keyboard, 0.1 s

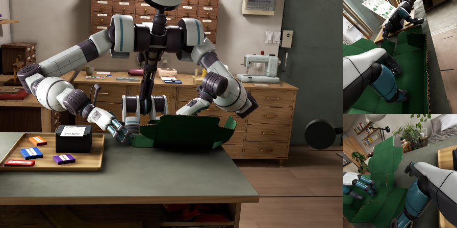R -141 458 1491, 82 53 22, 26 0 -97, 119, tips 20 -43 132, 30 157 133, 6 158 134. L 82 478 1529, 0 100 -1, 83 1 55, 55, tips 21 -20 153, 30 -95 155, 6 -95 154. Base. Camera 1361, 1 24 97, 100 -6 0

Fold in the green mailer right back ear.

R> d3 f1 L> x3
